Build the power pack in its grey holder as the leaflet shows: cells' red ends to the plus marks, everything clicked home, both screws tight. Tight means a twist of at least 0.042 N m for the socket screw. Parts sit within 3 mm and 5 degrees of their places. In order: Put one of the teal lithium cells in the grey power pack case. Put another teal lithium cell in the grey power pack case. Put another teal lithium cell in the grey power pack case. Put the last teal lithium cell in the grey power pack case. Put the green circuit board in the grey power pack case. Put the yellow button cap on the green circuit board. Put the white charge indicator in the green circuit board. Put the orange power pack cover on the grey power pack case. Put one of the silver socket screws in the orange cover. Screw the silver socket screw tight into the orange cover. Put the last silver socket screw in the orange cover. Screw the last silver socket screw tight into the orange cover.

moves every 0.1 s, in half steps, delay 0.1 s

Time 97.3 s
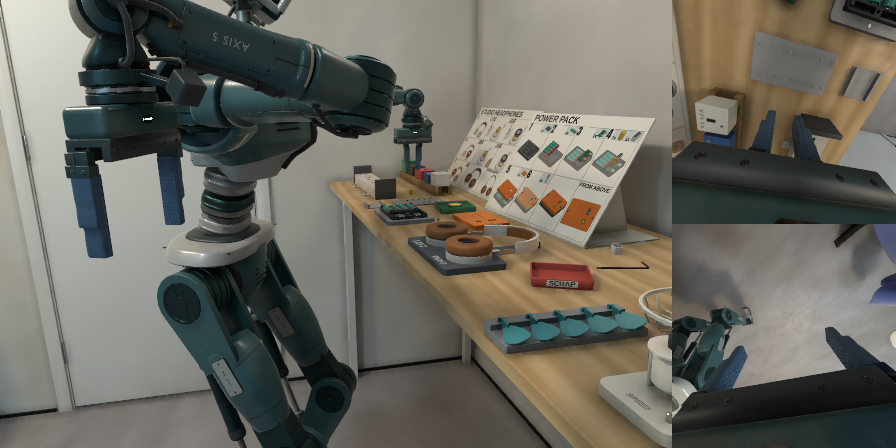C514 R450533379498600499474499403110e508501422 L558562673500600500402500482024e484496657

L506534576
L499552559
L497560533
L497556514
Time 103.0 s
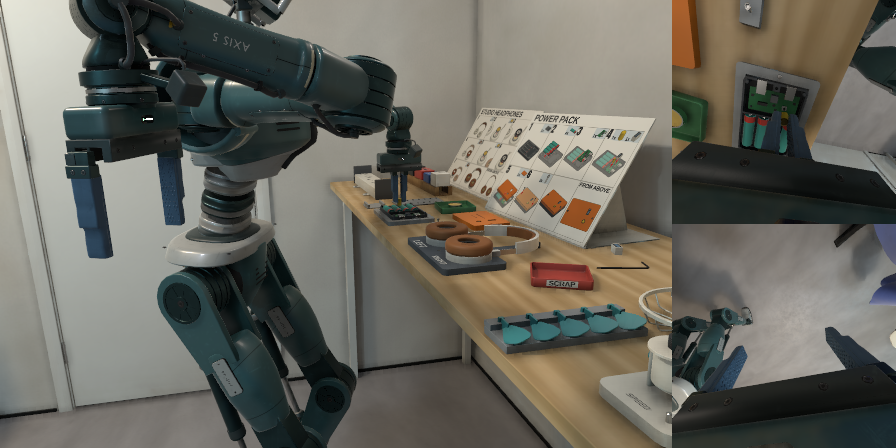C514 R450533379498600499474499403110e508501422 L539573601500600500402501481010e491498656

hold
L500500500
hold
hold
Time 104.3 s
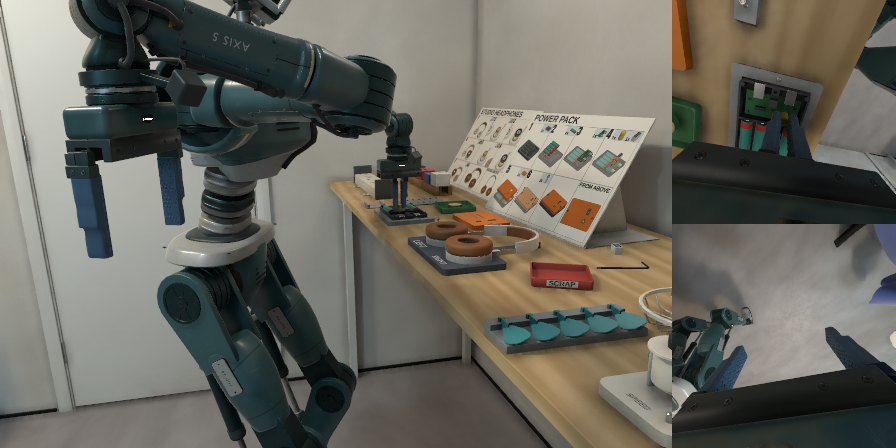C514 R450533379498600499474499403110e508501422 L539577601501600500402501481010e492499655

hold
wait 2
L500502500
L499504502
L497506501
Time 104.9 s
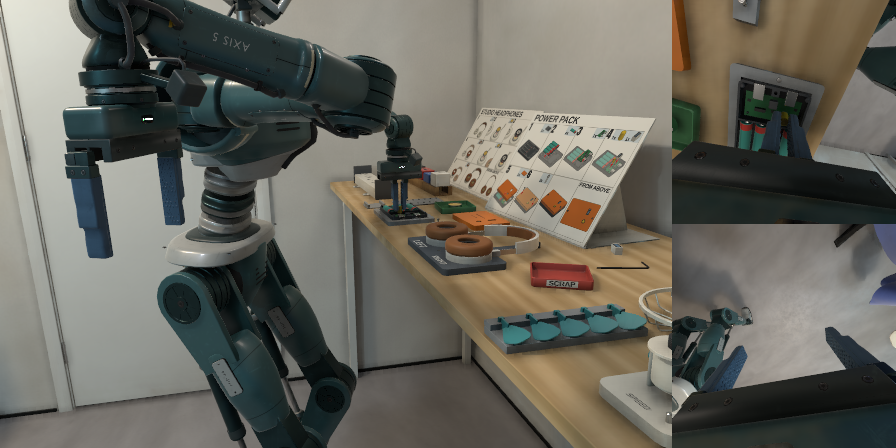C514 R450533379498600499474499403110e508501422 L539578601501600500402501481010e493499655

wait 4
L500502500
hold
L501504498
L501506498
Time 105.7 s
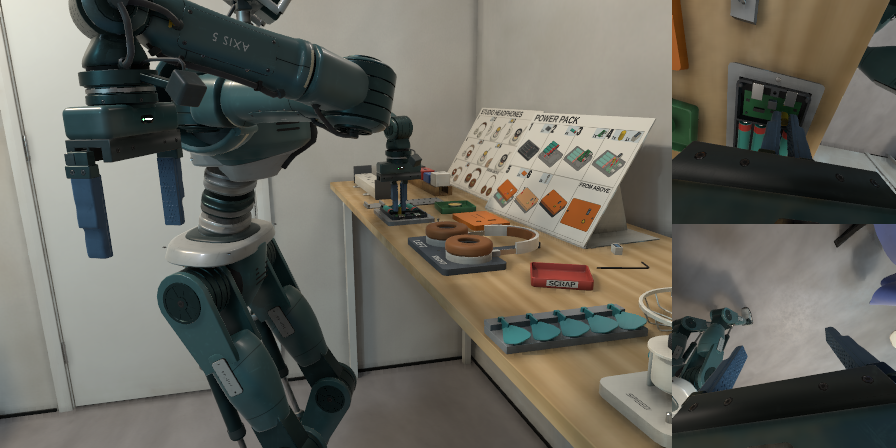C514 R450533379498600499474499403110e508501422 L539579602501600500402501481010e493499655

L500500500
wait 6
L500502500
L500504500
L500506500
hold
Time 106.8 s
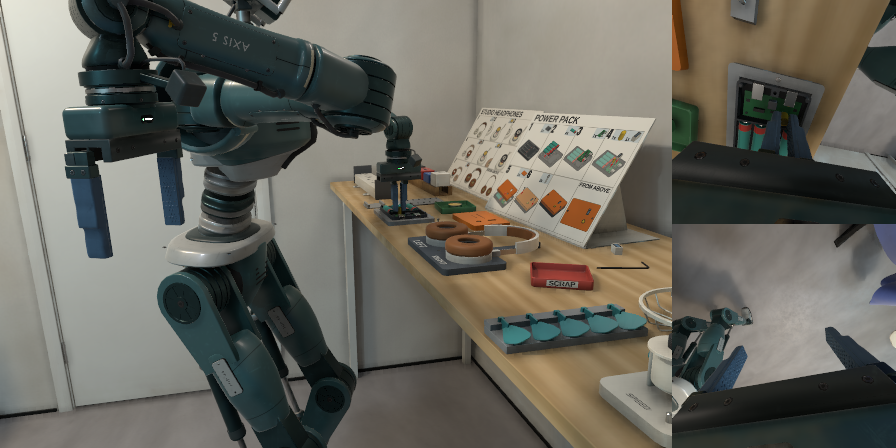C514 R450533379498600499474499403110e508501422 L539579602501600500402501481010e493499655

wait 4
L502506501
hold
L501506498
L499506497
L498506499
hold
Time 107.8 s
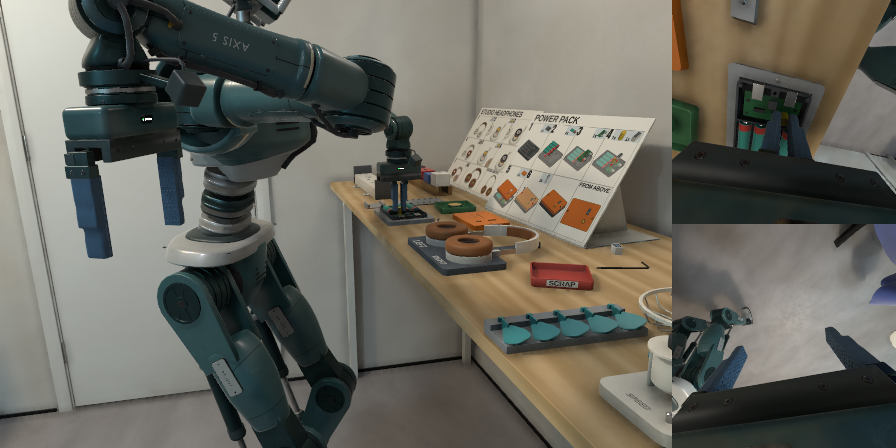C514 R450533379498600499474499403110e508501422 L539579601501600500402501481010e493499655

L496506501
hold
L497506503
hold
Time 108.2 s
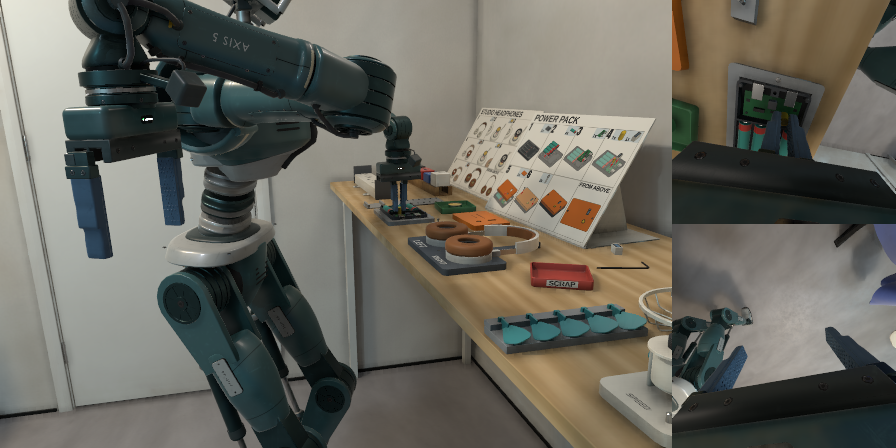C514 R450533379498600499474499403110e508501422 L539579601501600500402501481010e492499655

L499506504
L501506504
L503506503
hold
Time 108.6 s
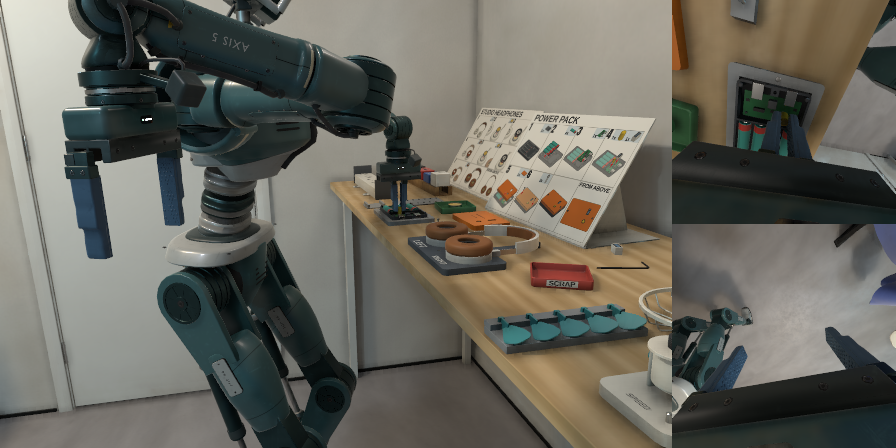C514 R450533379498600499474499403110e508501422 L539579602501600500402501482010e492499655

L504506501
L504506499
L505506497
hold
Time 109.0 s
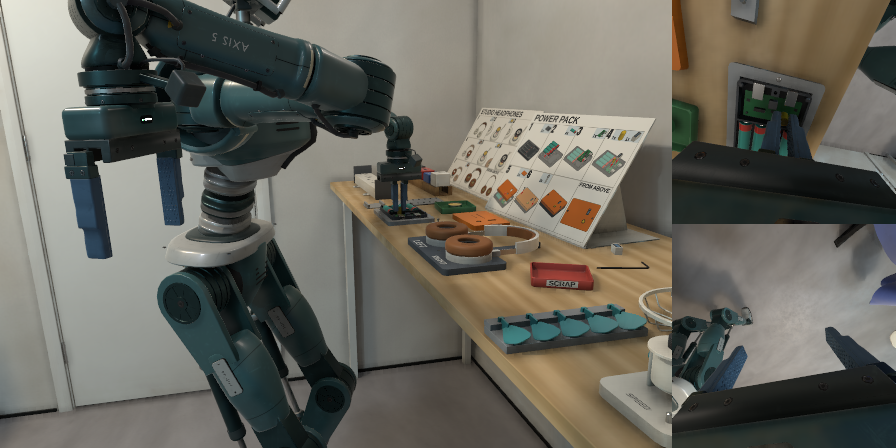C514 R450533379498600499474499403110e508501422 L539579602500600500402500481010e493499655

L503506497
L502506494
L500506494
hold
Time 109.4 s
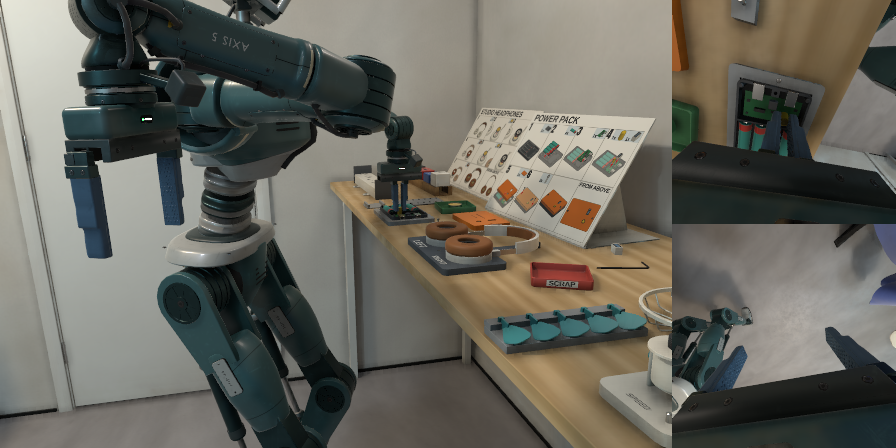C514 R450533379498600499474499403110e508501422 L539579601500600501402501481010e494499655

L497504495
L495504496
L495506496
L494506498
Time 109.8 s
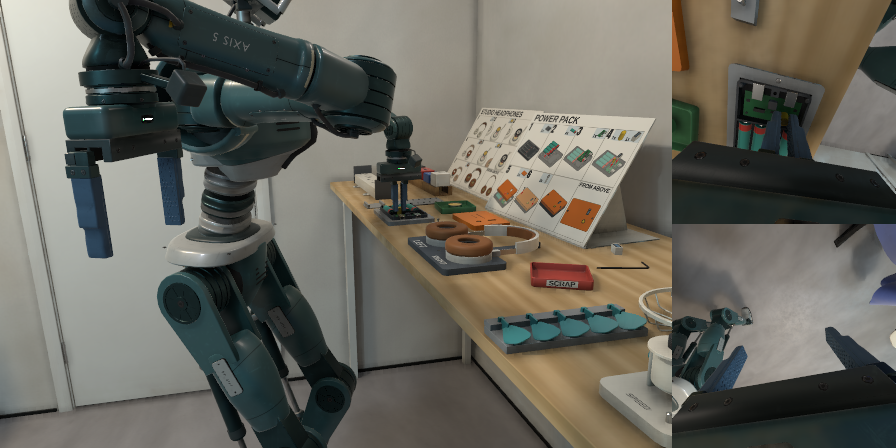C514 R450533379498600499474499403110e508501422 L539579601501600501402501481010e493499655

L492506499
hold
L493506502
L496506505
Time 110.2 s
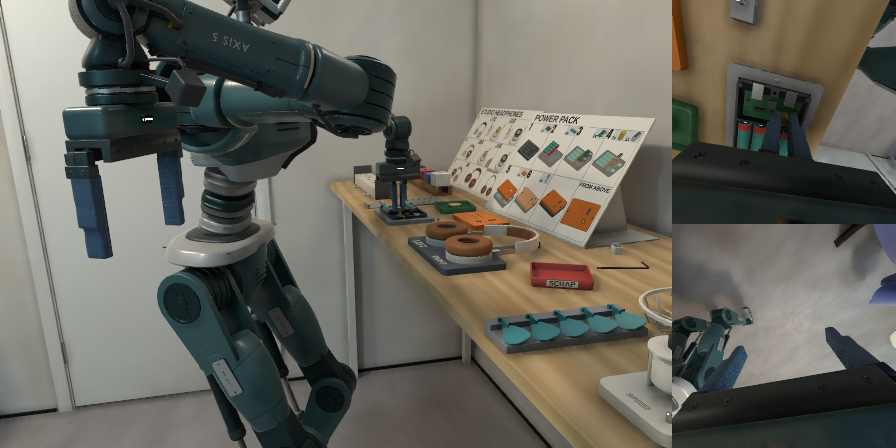C514 R450533379498600499474499403110e508501422 L539579601502600500402502481010e492499655

hold
L498506506
L500508506
L502508507
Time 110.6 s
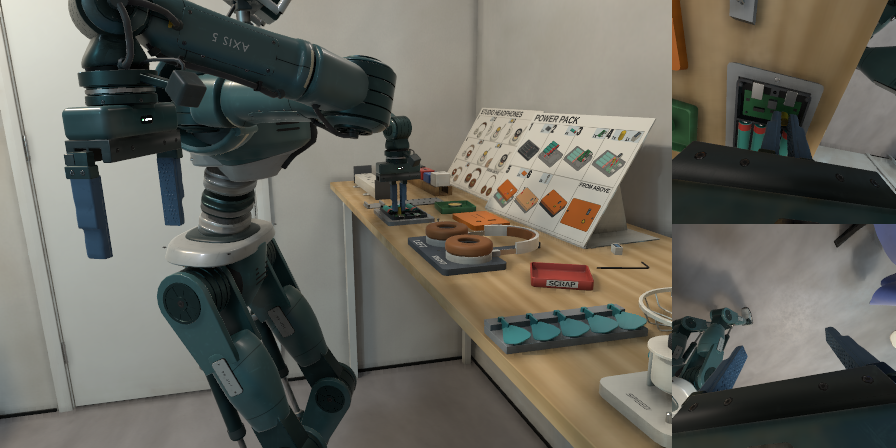C514 R450533379498600499474499403110e508501422 L539579602501600499402501482010e492499655

L503506505
L505506504
L507506504
L508506503
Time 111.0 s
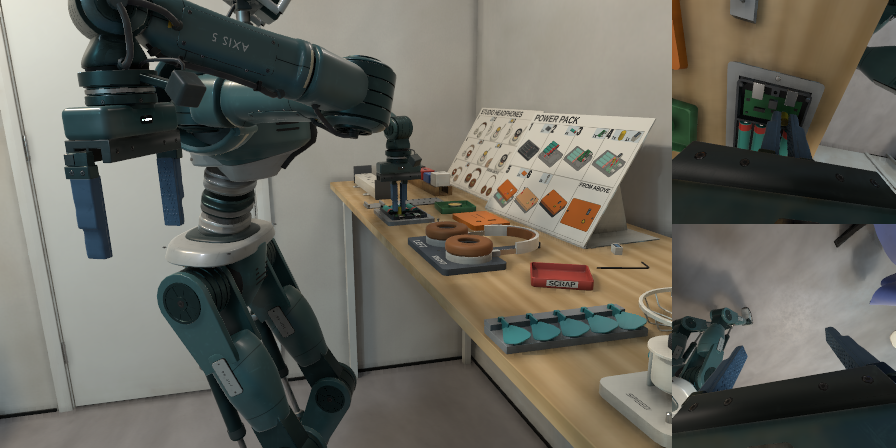C514 R450533379498600499474499403110e508501422 L539579602500600500402500482010e492499655

L506506500
L505506497
L505506497
L504506495
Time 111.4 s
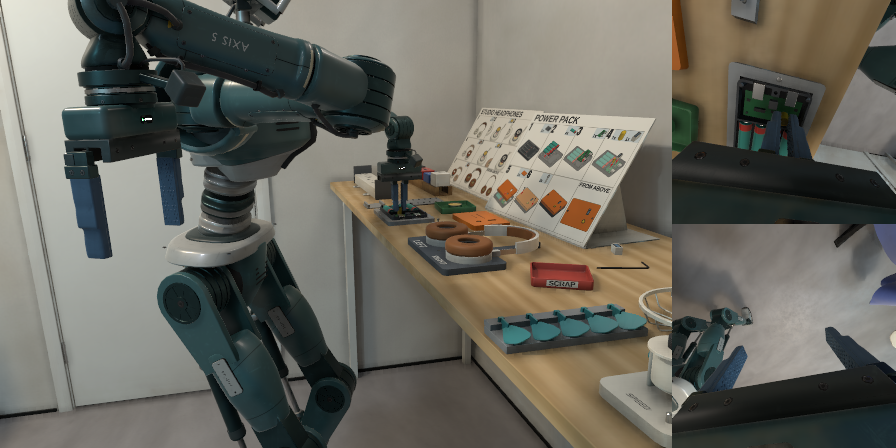C514 R450533379498600499474499403110e508501422 L539579602500600500402500481010e493499655

hold
L502506494
L499504496
L499506497
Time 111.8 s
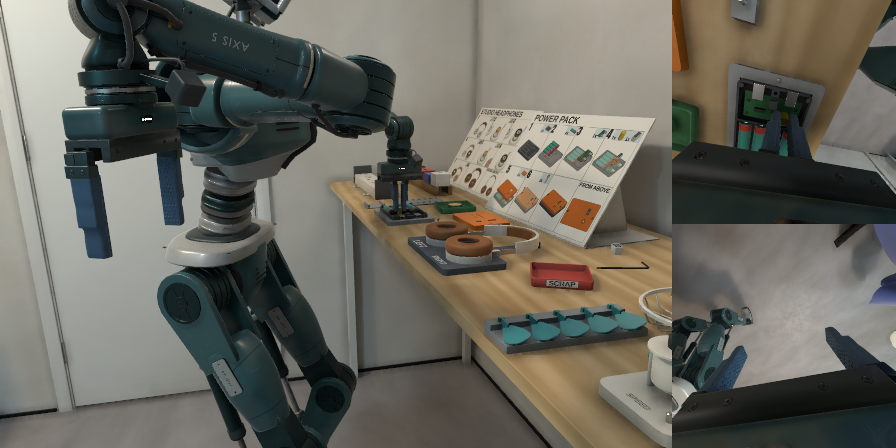C514 R450533379498600499474499403110e508501422 L539579601500600501402500481010e494499655

L498506499
hold
hold
L497506501
L497506501500504500500
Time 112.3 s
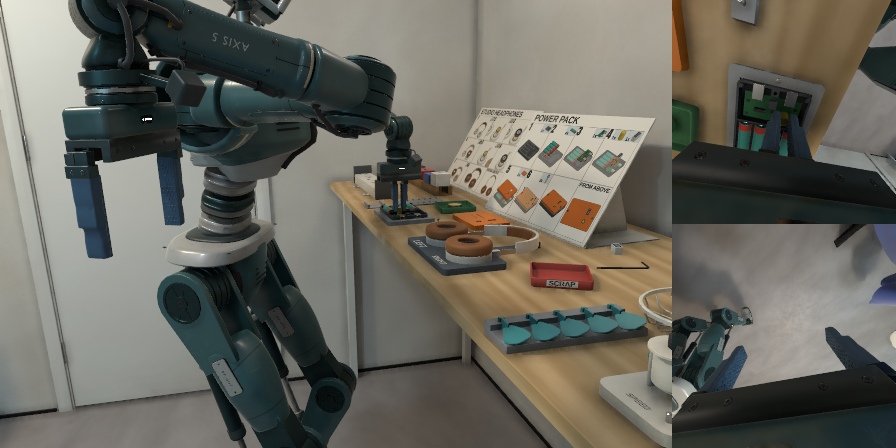C514 R450533379498600499474499403110e508501422 L539579601501600500402501481010e493499655

hold
L497506501499498502500
L499506504499492502500
L497506503
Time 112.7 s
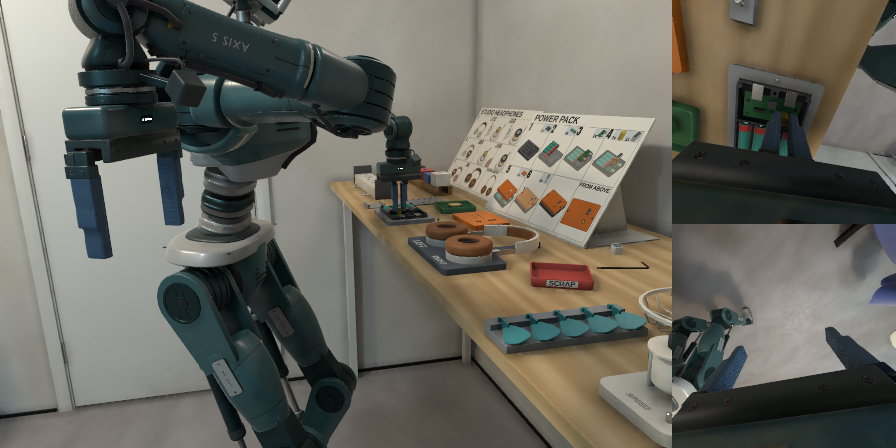C514 R450533379498600499474499403110e508501422 L539579601501600500402501482010e493499655

L497506501500500500500
L499506502500506500500
L499506502502506501500
L499506502501502503500
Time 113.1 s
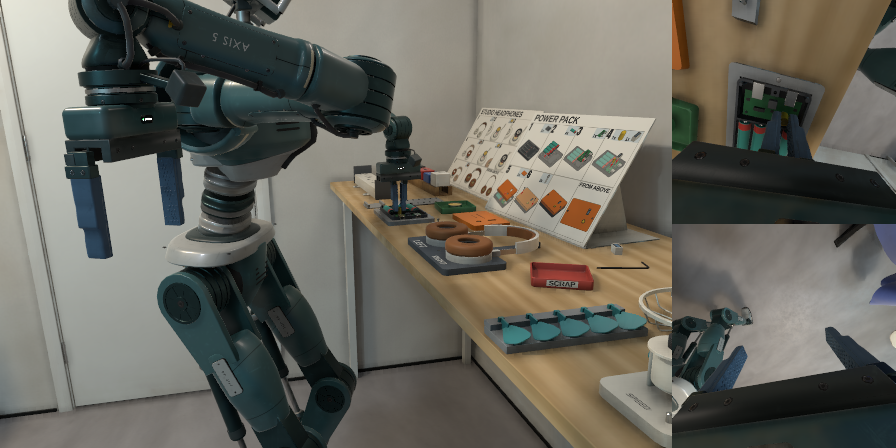C514 R450533379498600499474499403110e508501422 L539579602502600500402501481010e492499655

L500506500499496502500
L498506499500492500500
L497506501500496500500
L499506502500506500500
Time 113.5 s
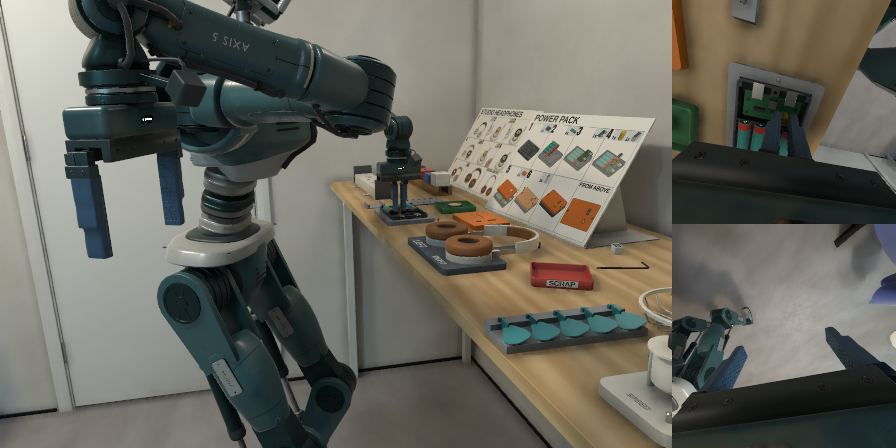C514 R450533379498600499474499403110e508501422 L539579602501600500402501481010e493499655

L498506499499508502500
L497506501
L497508501500496500500
L497506501500492500500
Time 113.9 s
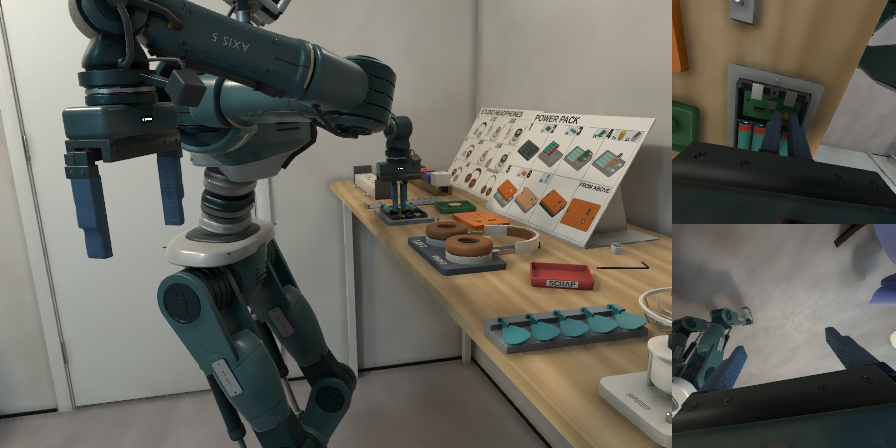C514 R450533379498600499474499403110e508501422 L539579601501600500401501483010e493499655

L499506504
L499506502499500502500
hold
L499508502
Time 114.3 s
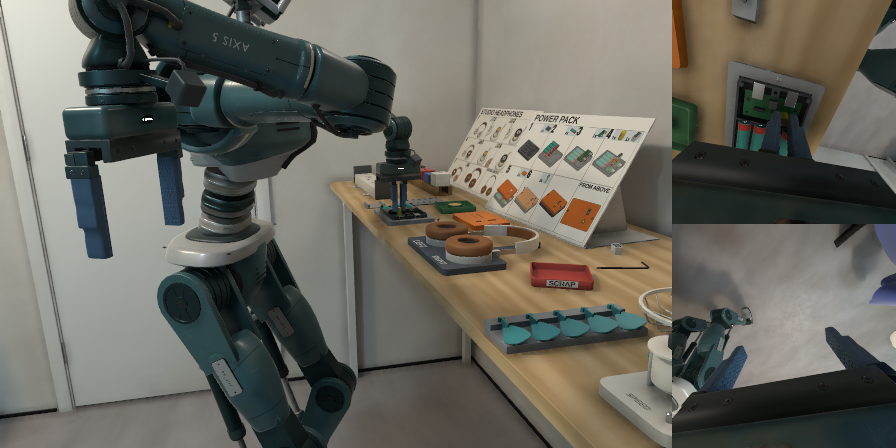C514 R450533379498600499474499403110e508501422 L539579602501600500402501480010e492499655

hold
L499510502
L499512502
hold
hold
hold
L502502501500500500500
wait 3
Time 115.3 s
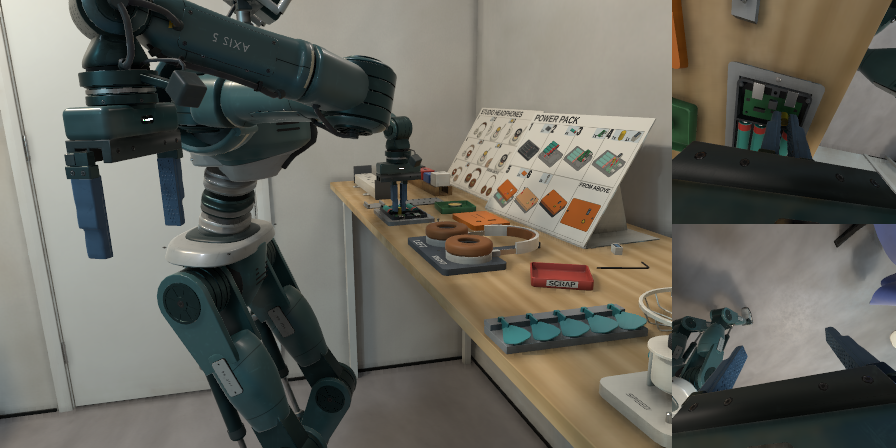C514 R450533379498600499474499403110e508501422 L539579602501600500402501480010e492499655

hold
L500500500
hold
L500498500
hold
L500496500
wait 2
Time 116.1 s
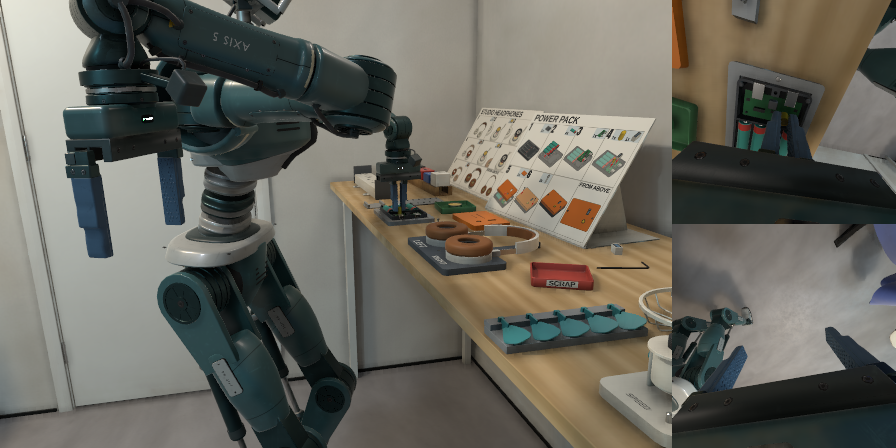C514 R450533379498600499474499403110e508501422 L539579602501600500402501480010e492499655

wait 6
L500502500
L500504500500500500514
L500502500500500500512
hold
hold
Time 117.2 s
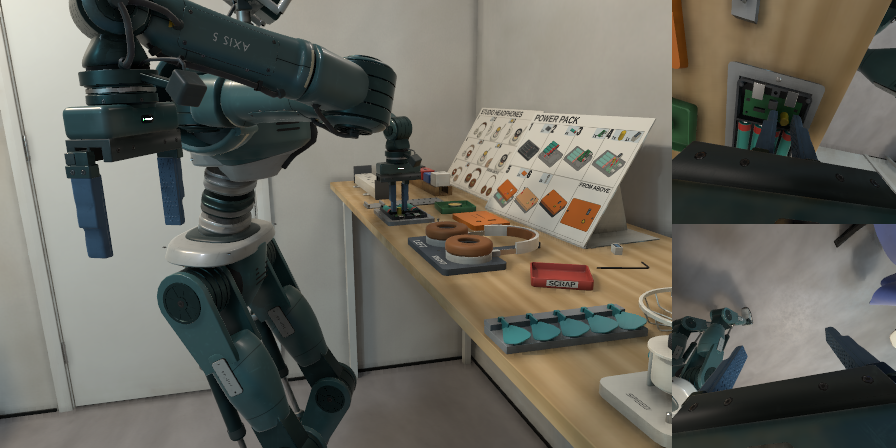C514 R450533379498600499474499403110e508501422 L539579602501600499402501480023e492499655

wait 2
L500490500
L500476500
L500460500
L503452499500496500500
